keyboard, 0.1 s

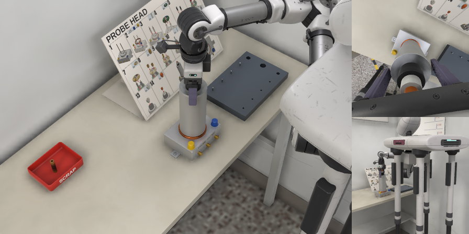R 33 1038 1003, 0 100 0, 3 0 100, 86. Base. Camera 1258, -1 76 65, 100 1 0

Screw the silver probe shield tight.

> q12
